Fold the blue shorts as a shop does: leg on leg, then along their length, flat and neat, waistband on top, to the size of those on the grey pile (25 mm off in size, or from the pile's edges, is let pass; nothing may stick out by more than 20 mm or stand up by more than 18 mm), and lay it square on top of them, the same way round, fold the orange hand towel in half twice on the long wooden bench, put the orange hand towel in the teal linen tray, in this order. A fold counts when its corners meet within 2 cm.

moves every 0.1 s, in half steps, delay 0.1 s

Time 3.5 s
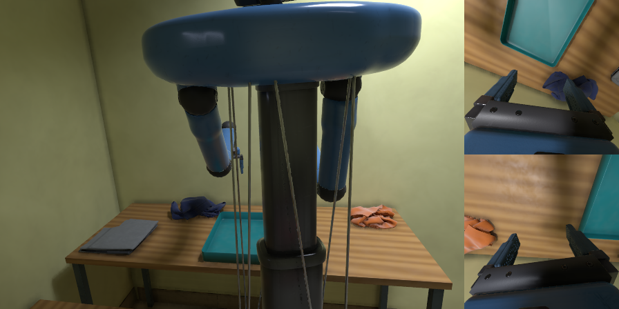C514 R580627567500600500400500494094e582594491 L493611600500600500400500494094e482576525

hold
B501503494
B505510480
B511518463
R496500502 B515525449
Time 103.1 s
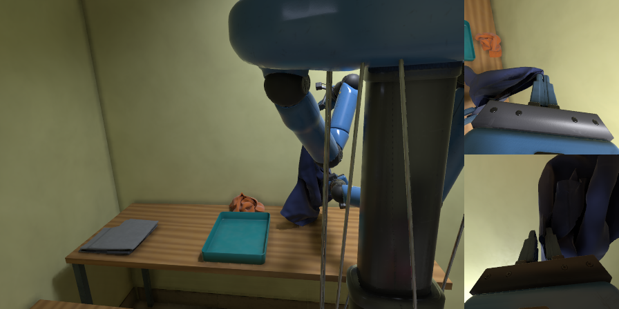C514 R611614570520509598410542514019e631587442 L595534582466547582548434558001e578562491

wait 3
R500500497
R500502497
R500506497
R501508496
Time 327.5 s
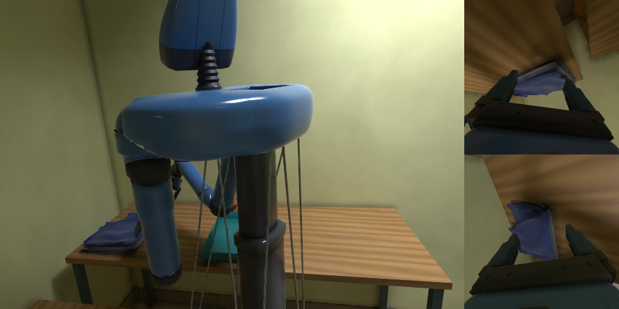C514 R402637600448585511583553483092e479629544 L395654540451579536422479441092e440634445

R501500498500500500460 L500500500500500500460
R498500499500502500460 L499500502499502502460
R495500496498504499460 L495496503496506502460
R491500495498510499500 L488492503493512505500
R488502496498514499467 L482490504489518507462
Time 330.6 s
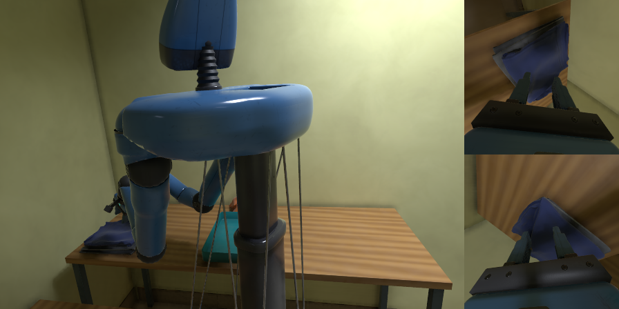C514 R383643594475593528551537422045e461622542 L365637551459582541436443551044e424626465

B497498484
B495496473
B493495463
B492494453
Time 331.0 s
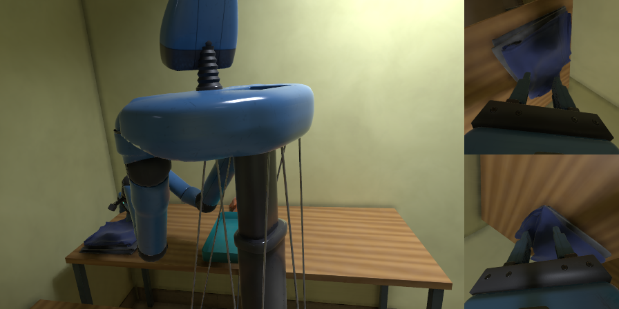C514 R390643598477593529547537420045e466622544 L370638556461582543438443554044e425626468

B490493444
B488491437
B487491431
B486491426
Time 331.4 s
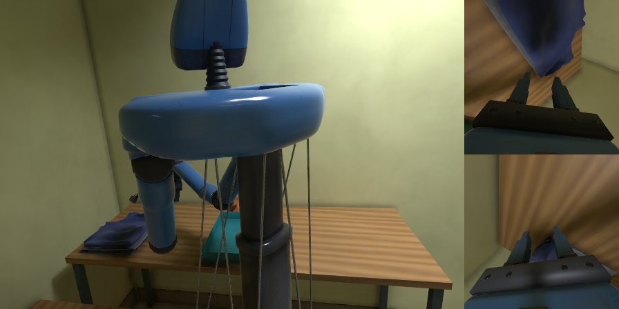C514 R414643611481593532536537414045e485622547 L389638572467582547446443562044e432626478

B486491423
B486490422
B486490423
B486490426
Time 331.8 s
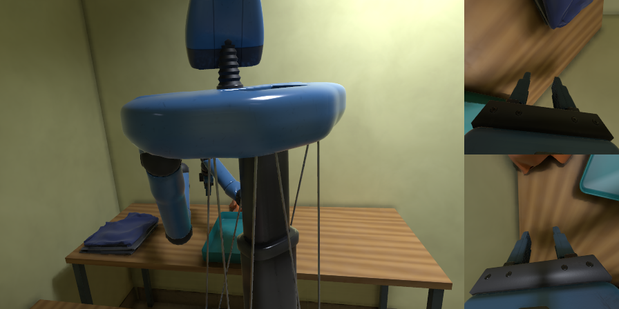C514 R463643625489593536512537408045e512622545 L429638594480582554464443574044e444626491

B487491430
B488492434
R498498499 B489493441
B491494450
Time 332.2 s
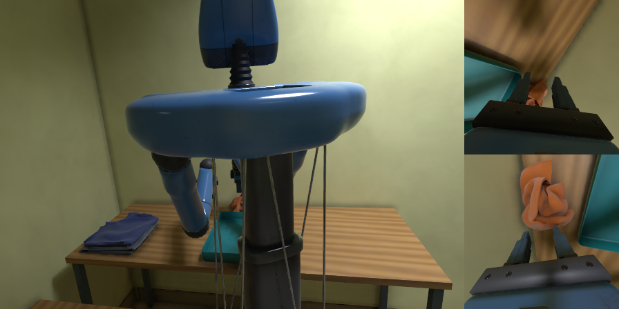C514 R506643627497593537492537407045e536622538 L466638604493582557481443580044e459626500

B493494460
B495496470
B496497481
B498499491
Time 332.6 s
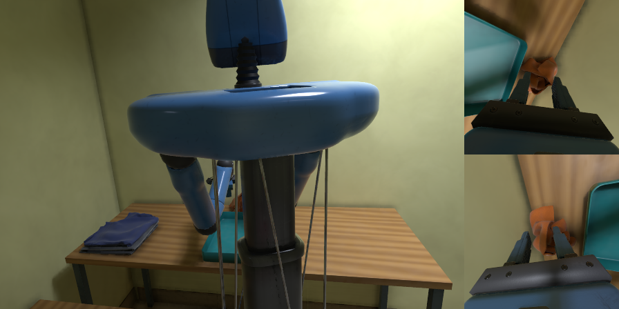C514 R531642623502593537480537409045e549622532 L488637606500582558491442581044e468626504

hold
hold
hold
L500500500
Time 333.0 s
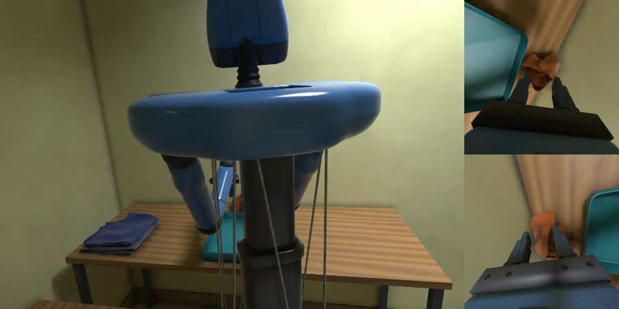C514 R534642623503593537479537410045e551622531 L490637606501582558493442581044e469626504

hold
hold
hold
hold
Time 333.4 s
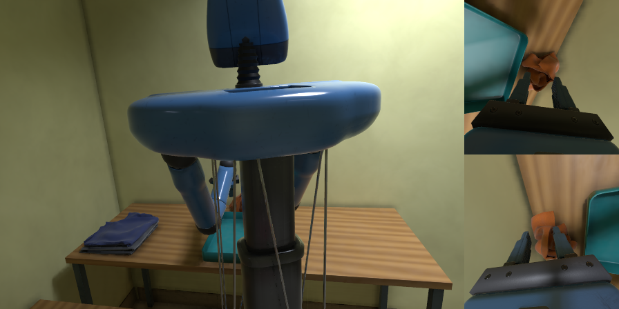C514 R534643623503593537479537410045e551622531 L490638606501582558493443581044e469626504

R500500500500500500489 L500500500500498497493
R500500500 L500500500499494494500
R500500500497500500500 L500498503500488490500
R498500499496500502500 L502500504501484486500
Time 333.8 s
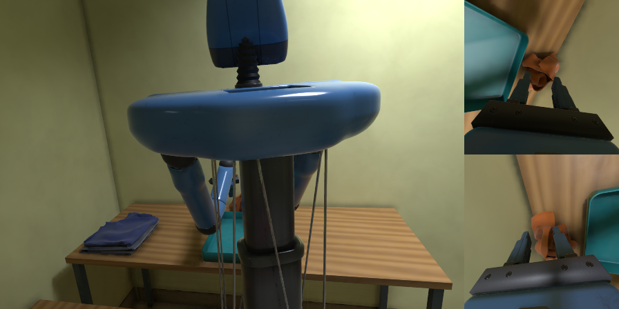C514 R533643623503593537479537410045e551622531 L490638606501582558490443581038e468626504

R499502502496500502500 L501502506499480482500
R499504502496500502500 L501502506499478479500
R499506502494498501500 L499500507500476477500
R502508501494498501500 L499504507500476477500
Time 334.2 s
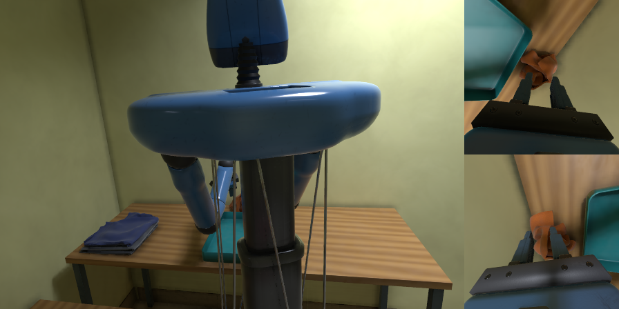C514 R533643623502594534478534408034e551621532 L490638607504582558470446579037e468626505

R502510501496500502500 L501506508500476477500
R500510503496500502500 L501506508502476478500
R500510503494500501500 L501506508502476478500
R500512503494500501500 L501506508499476479500
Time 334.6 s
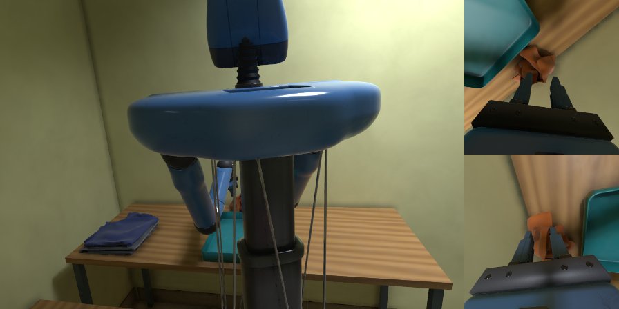C514 R533645624501595531479530407034e551620534 L490639609507580559447452571037e467626504

R499514504496500502500 L501508511499476479500
R499514504496500502500 L501508511500476477500
R499516502496500502500 L501508511500476477500
R499516502496498502500 L501510511500476477500
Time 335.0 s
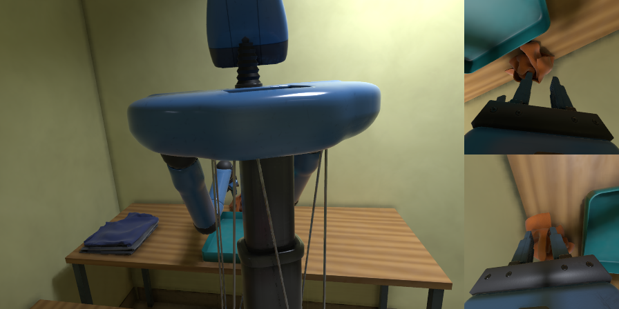C514 R533648624500596527479526406034e551619535 L491641611509579560428463559037e467626505

R499518504496498502500 L501510511502476478500
R501518506494500501500 L500512510500476480500
R499520504494500501500 L501512511499476479500
R499520504496500502500 L500512513500476477500
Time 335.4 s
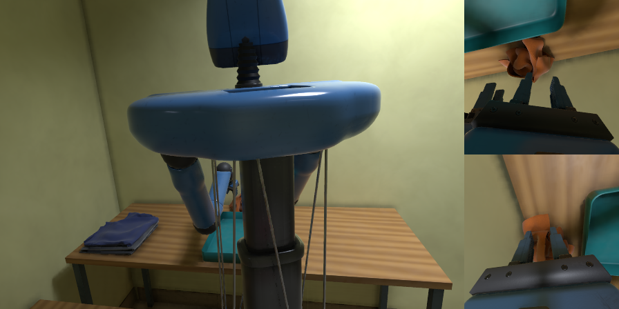C514 R533652625498597524479523405034e551618537 L491643614511577562415475546037e466626505

R499522504496500502500 L500512513500478477500
R498524506496500502500 L503514512500478477500
R498528506494498501500 L503518515500478480500
R499532507494498501500 L502522517501482486500
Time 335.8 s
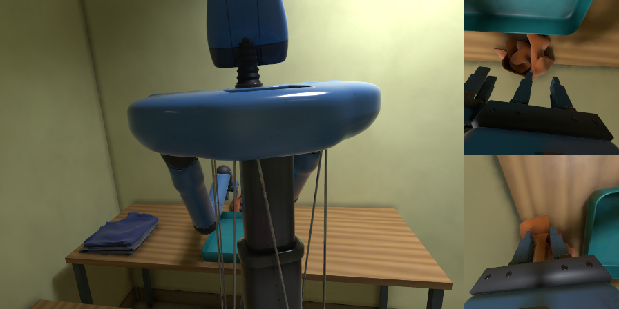C514 R533657626497598520479519404034e551617538 L491646617513576564405491530037e466626505

R498540509493500502500 L502530517501492493500
R495548506493500502500 L503538515500498497500
R493546505494500501500 L503538512
R493538505494500501500 L503532510
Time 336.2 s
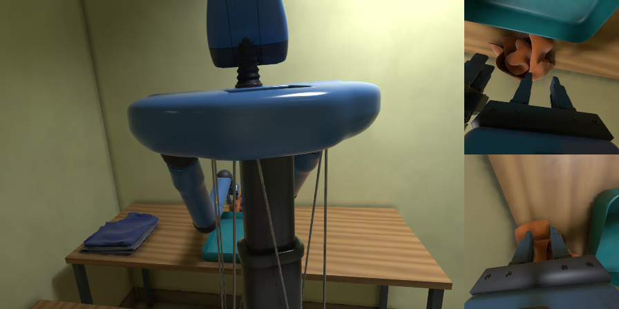C514 R532667628496599514479513403034e551614542 L492653621513575565402500520037e466625506

R495526503 L502520507
R498514503 L502512504
hold
L500502497
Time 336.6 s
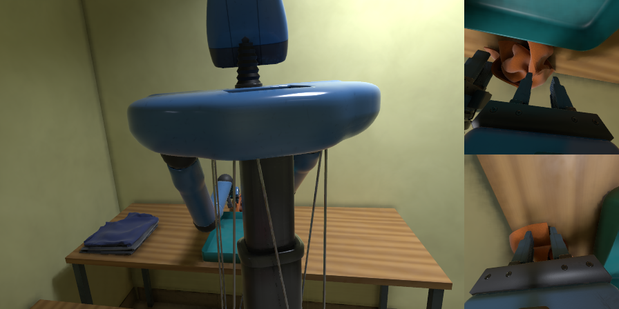C514 R531673629496599512479511403034e550612544 L492659623513575565402500520037e466625507

R500500497
hold
L500500500
R500500500 L502502501
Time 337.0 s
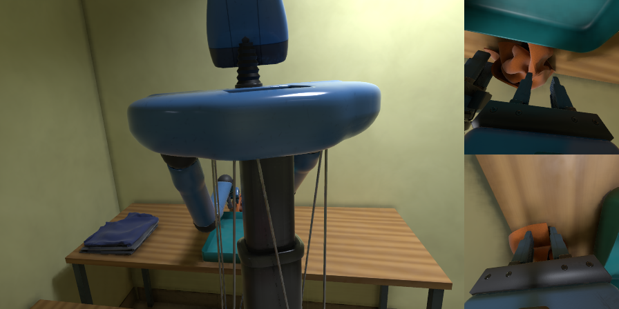C514 R531674629496599512479511403034e550612544 L492659622513575565402500520037e466625507

R502502501 L500502503
R502506501498500499500 L501506506
R500510500498498496500 L499510507
R500512500 L501514508
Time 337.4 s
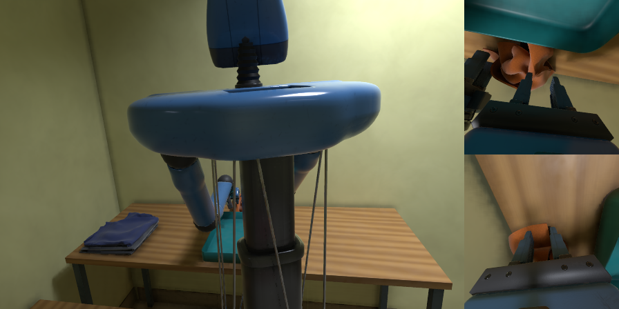C514 R531674629496599511479510403034e550612544 L492660623513575565402500520037e467625507

R501514498500500497500 L501514508
R503512500498500496500 L503514510
R501508498 L501512508
R500504500500500497500 L501510506
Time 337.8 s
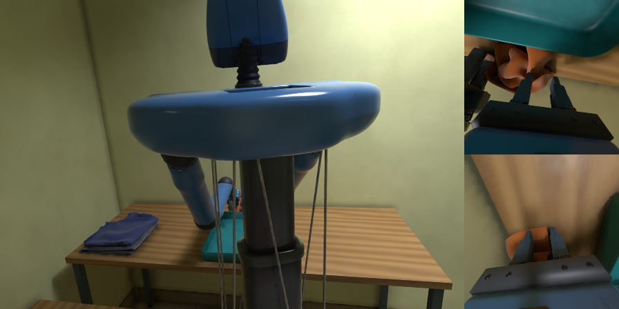C514 R531677629498599511480510402034e549611545 L492663625513575565402500520037e467624509

R501506498 L500506503
hold
hold
hold
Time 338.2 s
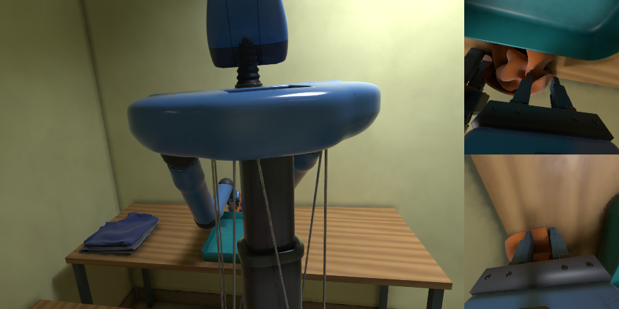C514 R531678629500599510481510402034e549610546 L492665626513575565402500520037e467623510

hold
L500502500
L497502500
R500500500 L493502502501500498500
L490502503
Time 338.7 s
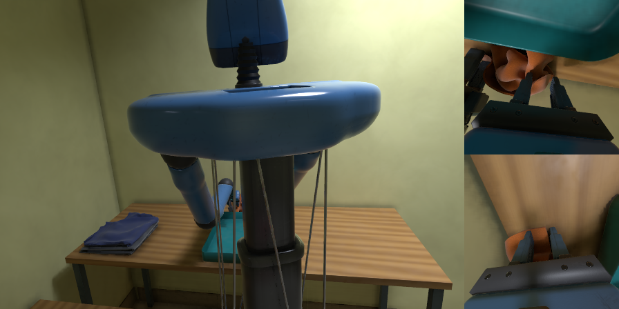C514 R531678629500599510481510402034e549610546 L492665626513575565402500520037e467623510

L491506505
L491508508
L493508512
L496508515
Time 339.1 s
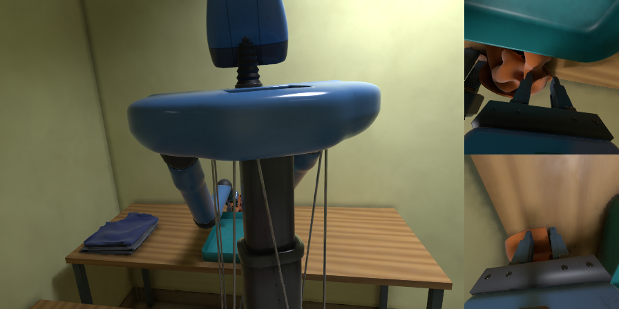C514 R531678629500599510481510402034e549610546 L491666627514574566402500520037e466623511

L499506514
L499506512
L499504507
L499502504
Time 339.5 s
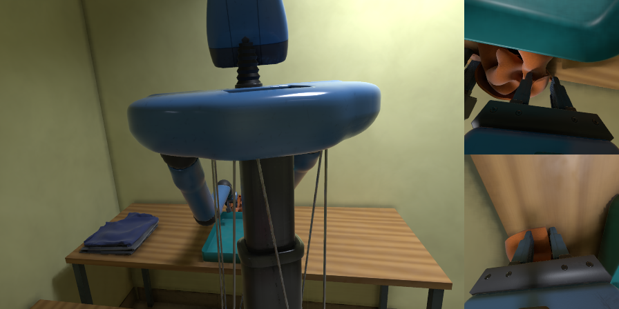C514 R531678629500599510481510402034e549610546 L490668630513574566402500520037e466621513

hold
hold
hold
L500496497
L498492493
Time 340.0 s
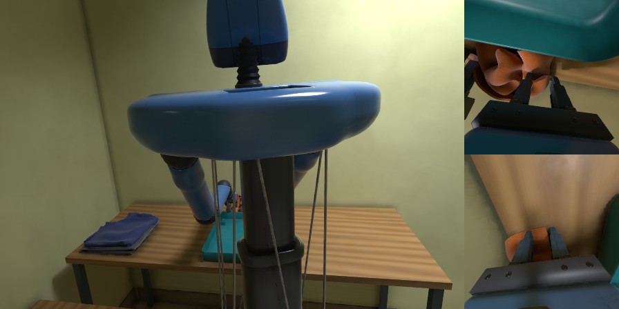C514 R531678629500599510481510402034e549610546 L490669631514574566402500520037e466621514

L496486489
L495480483
L493476479
L494474478
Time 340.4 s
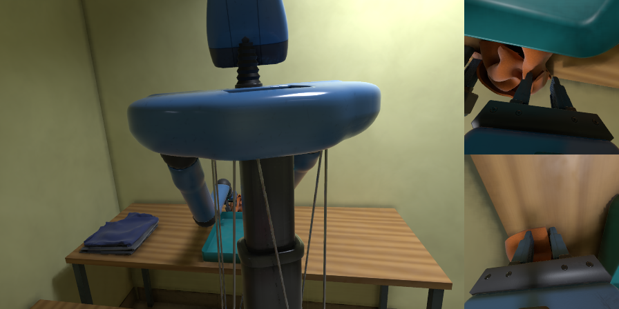C514 R531678629500599510481510402034e549610546 L489666629514574566402500520037e466622511

L493472477
L493474477
L492476478
L490480480
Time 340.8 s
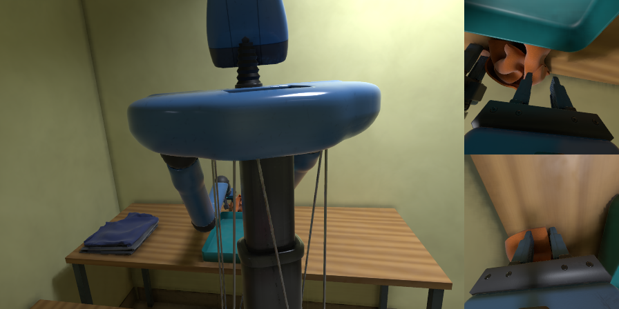C514 R531678629500599510481510402034e549610546 L487660623514574566402500520037e465625507

L493484487
L496492492
L498496496
hold
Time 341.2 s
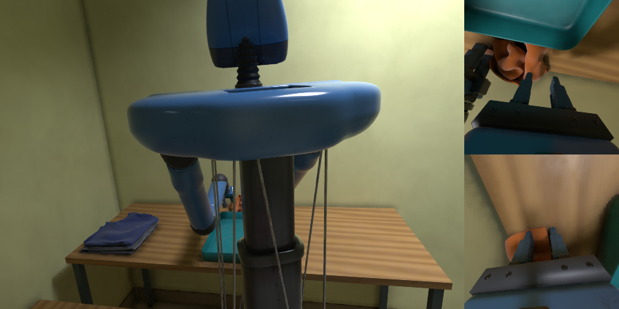C514 R531678629500599510481510402034e549610546 L486656620514574566402500520037e464627504

hold
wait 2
R500504500
L500500500
hold
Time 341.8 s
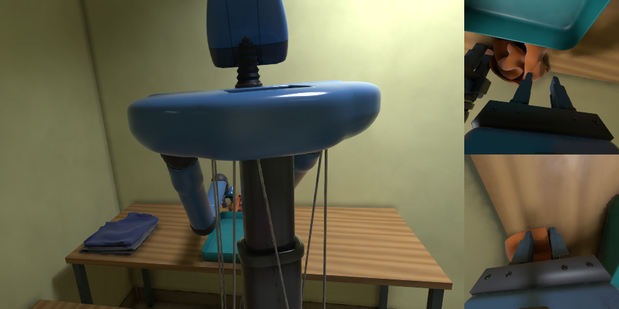C514 R531679629500599510481510402034e549610546 L486656620513574566402500520037e464627504

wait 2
R500504500500500500487
R500504503
R502502504
hold
R501504498498500499497
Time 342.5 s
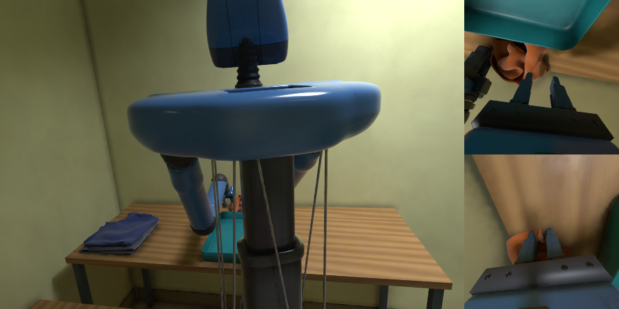C514 R531678630500599511481511402022e549610546 L486656620513574566402500520037e464627504

R501504498
hold
hold
R501504498500500500490
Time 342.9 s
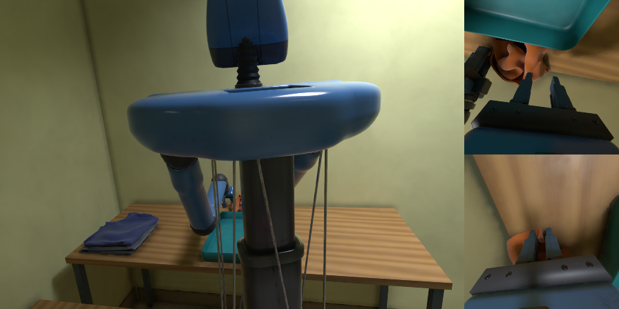C514 R532678630500599511481510402019e549610546 L486656620513574566402500520037e464627504

R502506501
R500506503
hold
hold
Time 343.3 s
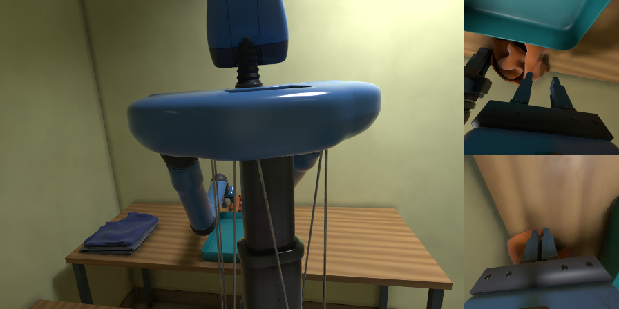C514 R532679630500599511481511402010e549609547 L486656620513574566402500520037e464627504

R502504501
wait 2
R500504500498500499495
R500504503498500499495
R500506503500500500495
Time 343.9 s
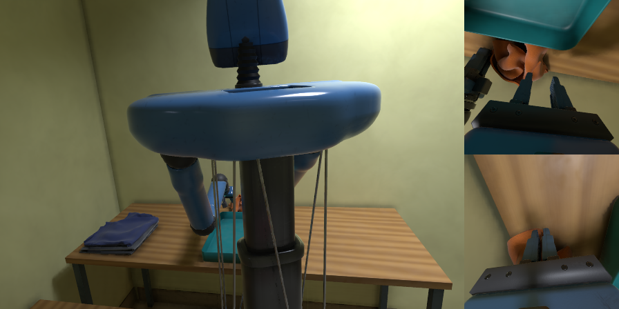C514 R532678630500599510481510402010e549609547 L486656620513574566402500520037e464627504

hold
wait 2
R500504500
hold
R502506501500500500490
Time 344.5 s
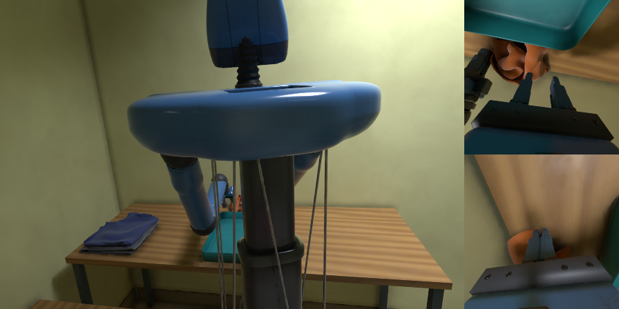C514 R532678630500599511481510402005e549609547 L486656620513574566402500520037e464627504

hold
hold
R500504500
hold
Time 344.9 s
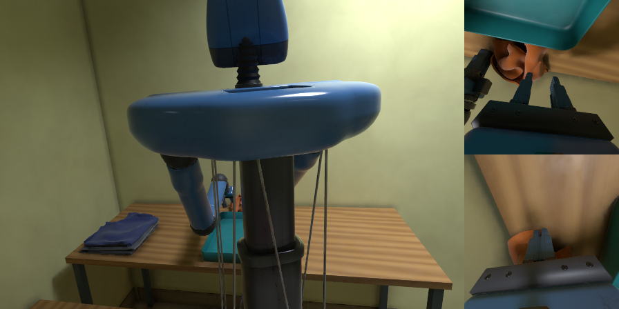C514 R532678630500599511481510402004e549609547 L486656620513574566402500520037e464627504

R500506500
hold
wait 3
R502498501501500498500
R502492501
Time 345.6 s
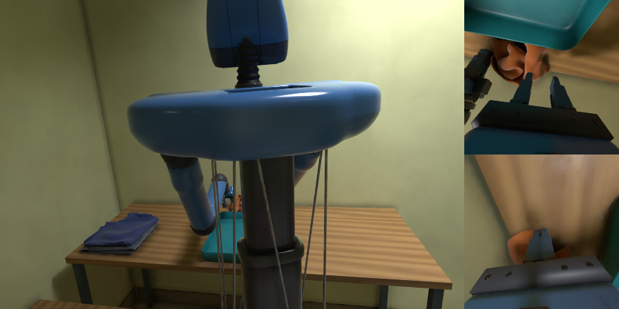C514 R532678630500599511481510402004e549609547 L486656620513574566402500520037e464627504

R500482500507500498500
R498470499511500496500
R498460499512502497500
R498452499515502497500
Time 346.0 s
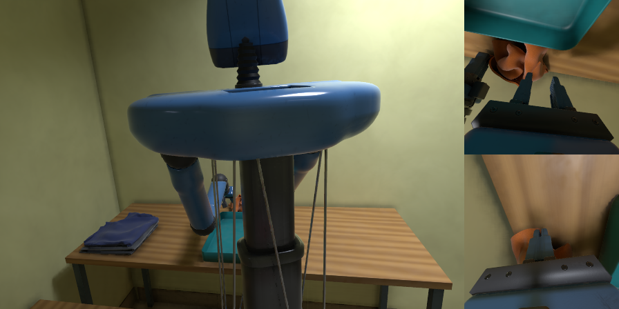C514 R532676631501599514481514403003e549612544 L486656620513574566402500520037e464627504

R500450497518500496500
R500450497518500496500
R498450496519500495500
R498450496522500494500
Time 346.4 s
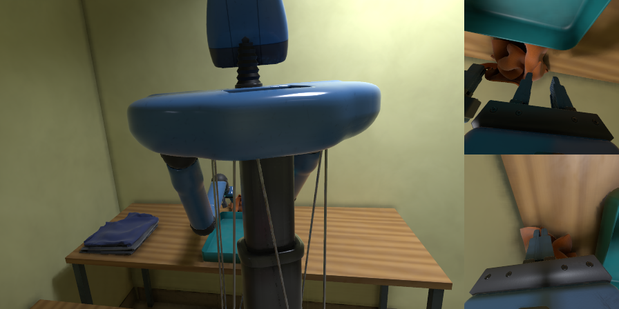C514 R532664630504596528481528406003e549617537 L486656620514574566402500520037e464627504

R497452495522500494500
R497452495521502496500
R497452495521502496500
R497452495522500494500
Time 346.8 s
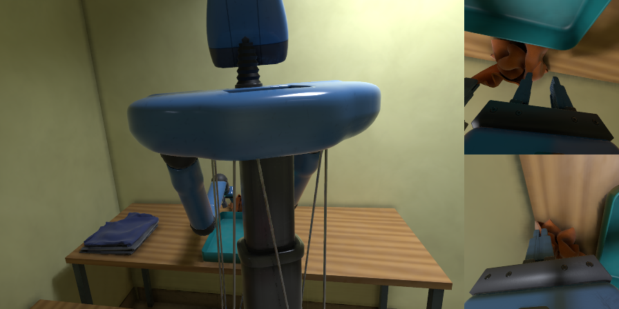C514 R531653629508590543481544412003e549622530 L486656620514574566402500520037e464627504

R497454495522500494500
R495452496524500496500
R494452498521500496500
R497452498521500496500
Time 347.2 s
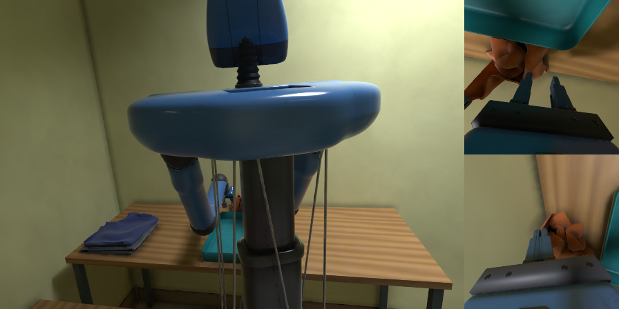C514 R530643628510582556483557419003e549625524 L486656620514574566402500520037e464627504

R495452496521500496500
R495450496519500495500
R494450498518502496500
R492450497518502496500
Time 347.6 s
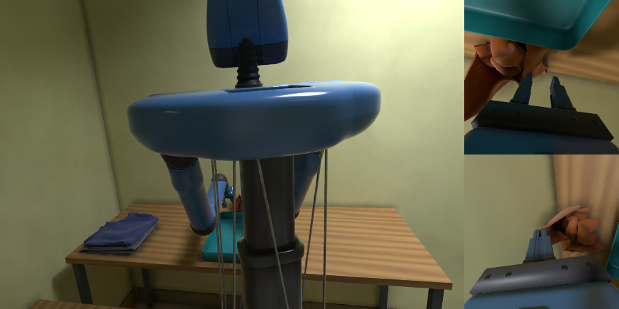C514 R529633627513572568485569429002e548626521 L486656620513574566402500520037e464627504

R495448496518500496500
R497448498518500496500
R497448498518500496500
R497450498518500496500
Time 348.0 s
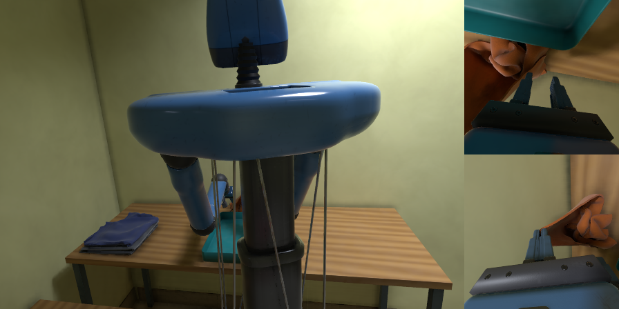C514 R528621627515562577487578439002e547627519 L486656620514574566402500520037e464627504

R495456496518500496500
R495462496515500497500
R497472498511500499500
R498482499507500498500
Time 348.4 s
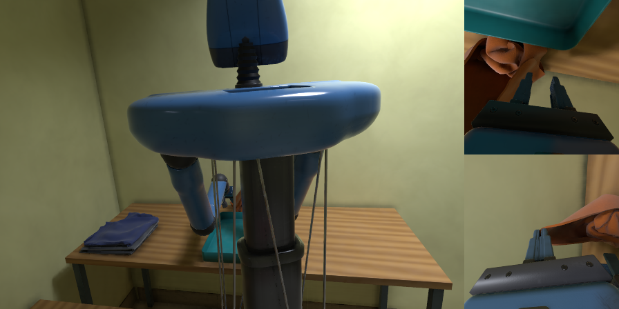C514 R527610626517550585489586451002e546627518 L486656620513574566402500520037e464627504

hold
hold
R501500498502500501500
hold
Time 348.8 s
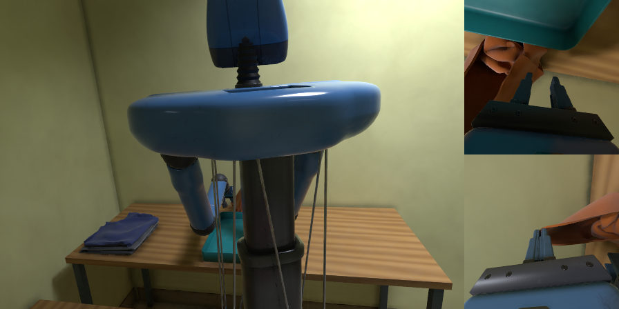C514 R527608626517548586490588453002e546627518 L486656620513574566402500520037e464627504

hold
R500498500
hold
hold
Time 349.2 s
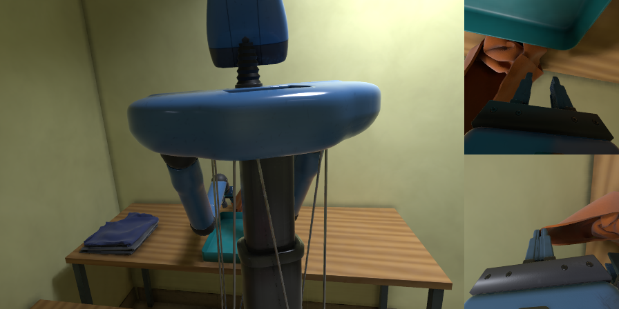C514 R527608626517547587489588454002e546627517 L486656620513574566402500520037e464627504

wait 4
R500494500
R500488500503502500500
R498480499506502499500
R494470498507500498500
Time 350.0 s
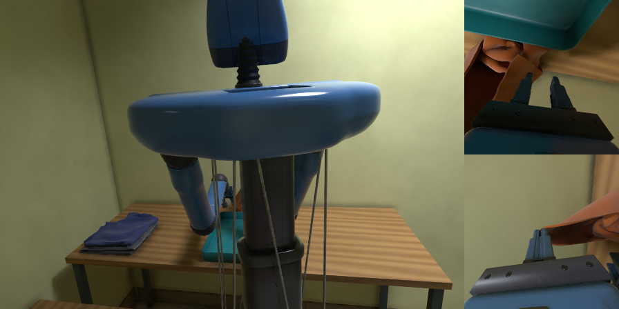C514 R527607626518546587489589455002e546627518 L486656620513574566402500520037e464627504

R494462498508500499500
R494458498508500499500
R494456498510500497500
R496456499511500499500
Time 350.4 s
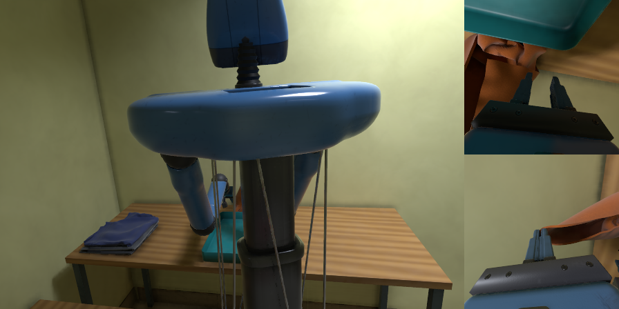C514 R526600626518542589490591459002e544626519 L486656620513574566402500520037e464627504

R496456499511500499500
R496456499510500497500
R496462499508500499500
R497468498508500499500
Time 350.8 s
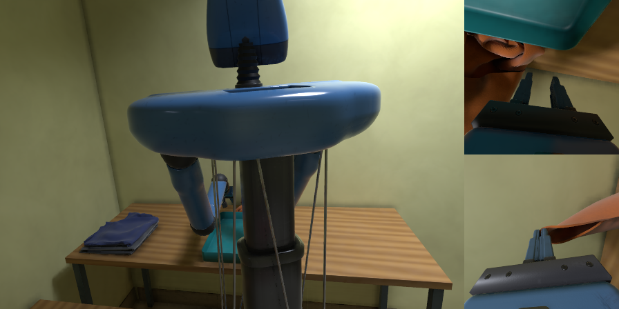C514 R524589625518534592491594467002e542625521 L486656620513574566402500520037e464627504

R497478498
R497486500503500500500
R499494502503500500500
R500498500
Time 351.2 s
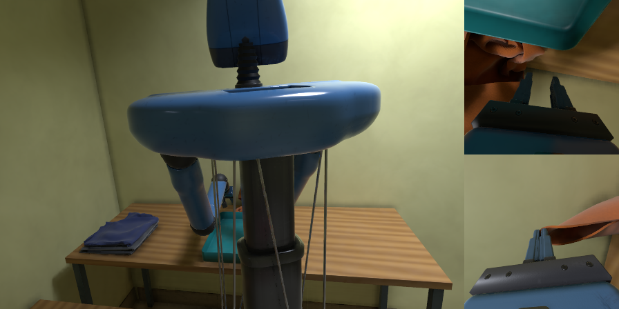C514 R524585625519531593492595470002e541624522 L486656620513574566402500520037e464627504

hold
hold
hold
hold
